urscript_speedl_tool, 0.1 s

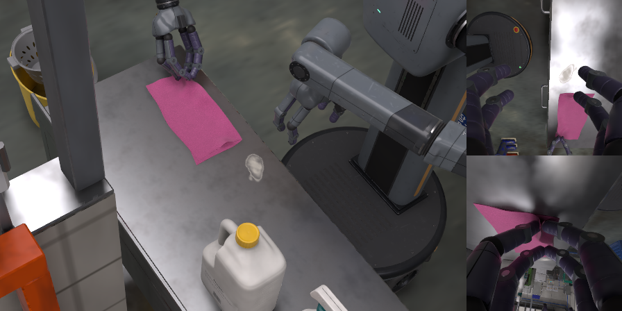R -16 1580 1354, 28 76 -59, 81 15 57, 1, tips 22 -13 177, 22 7 176, -22 7 177, -22 -7 177. L 272 1413 1082, 0 100 0, -83 0 -56, 99, tips 22 59 176, 22 -59 176, -22 -59 176, -22 59 176. Camera 2453, 6 82 57, 100 -7 0

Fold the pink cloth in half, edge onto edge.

speedl(in_tool([-0.005, -0.008, -0.012, 0.00, 0.00, 0.00]), a=5) # right
rq_move(254) # right
set_thumb([0.000, 0.018, -0.010]) # right
set_index([0.000, -0.020, -0.011]) # right
set_middle([0.000, -0.018, -0.008]) # right
set_ring([0.000, 0.016, -0.008]) # right
speedl(in_tool([0.000, 0.000, 0.000, 0.00, 0.00, 0.00]), a=5) # left
rq_move(87) # left
set_thumb([0.000, 0.000, 0.000]) # left
set_index([0.000, 0.000, 0.000]) # left
set_middle([0.000, 0.000, 0.000]) # left
set_ring([0.000, 0.000, 0.000]) # left
